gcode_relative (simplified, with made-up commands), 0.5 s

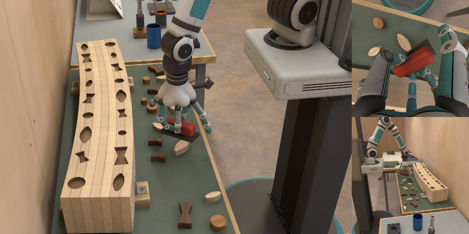R 422 136 114, 0 -1 -100, 66 75 -1, 26, tips 0 -25 146, 89 -29 145, 12 16 145, -4 17 143, -112 -36 130. Base. Camera 580 1144 826, -13 -82 -56, -99 15 0

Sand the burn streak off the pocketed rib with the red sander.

G91 G1 X-17.8 Y94.0 Z-54.5 A-0.1 B0.1 C8.2 S11.2
